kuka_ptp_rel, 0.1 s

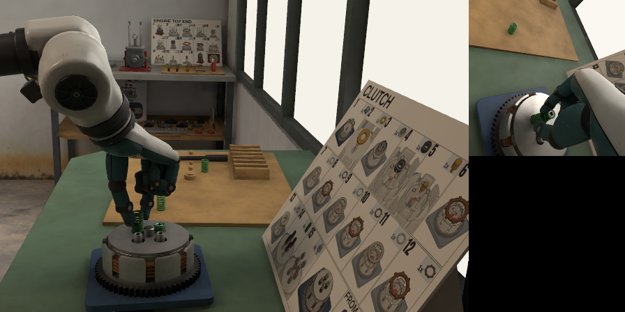R joints 19 63 73 84 -70 -46, 454 -581 894, 1 -3 -100, 88 47 0, 5, tips 16 32 124, 16 58 126, 7 45 65, -10 42 58, -22 41 52. Torso joints 336. Base. Camera 248 -1247 1175, 44 85 -28, 89 -45 4

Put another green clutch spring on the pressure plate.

PTP_REL {A1 -0.08, A2 -0.11, A3 -0.04, A4 -0.07, A5 0.10, A6 -0.07}
GRIP(0.0)
